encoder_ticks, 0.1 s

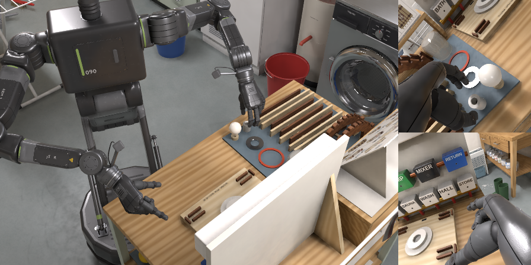R joints 77 26 -92 93 33 -30 119, 553 82 1014, 4 82 -58, 100 -5 0, 72, tips 15 -12 123, 15 105 124, 6 44 74, -10 40 66, -22 39 60. L joints 113 134 -122 134 60 -53 14, 227 468 932, 0 0 -100, -99 -12 0, 52, tips 15 -15 124, 24 -81 125, 6 -82 125, -10 -40 66, -21 -39 59. Torso joints 347. Base. Camera 1331 5 2107, -67 17 -72, 27 96 -2
2925,2348,1002,3103,2424,1710,3398,72,15,-12,123,15,105,124,6,44,74,-10,40,66,-22,39,60,3333,3571,660,3567,2729,1441,2207,52,15,-15,124,24,-81,125,6,-82,125,-10,-40,66,-21,-39,59,347,0,0,2048

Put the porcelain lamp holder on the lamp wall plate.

2925,2348,1002,3103,2424,1710,3398,72,15,-12,123,15,106,124,6,44,75,-9,40,66,-21,39,60,3319,3562,638,3558,2708,1472,2220,44,15,-20,124,23,-76,125,6,-76,125,-11,-40,66,-21,-38,60,347,0,0,2048
